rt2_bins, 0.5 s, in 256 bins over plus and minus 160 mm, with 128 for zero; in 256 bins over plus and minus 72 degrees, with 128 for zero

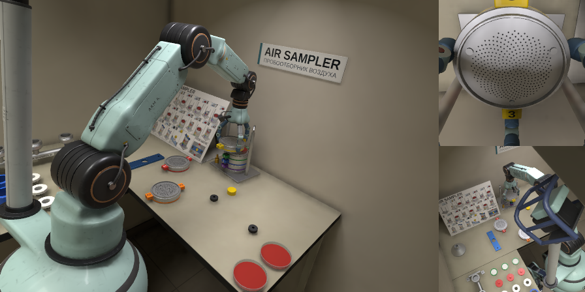R 567 -6 144, 0 1 -100, 71 70 0, 111, tips 0 -64 147, 55 32 147, -55 32 147. Base. Camera -297 -462 586, 77 47 -43, 56 -82 10

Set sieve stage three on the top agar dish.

0 137 125 127 128 128 128 83 128 128 128 128 128 128 128 128 128 128 128 128
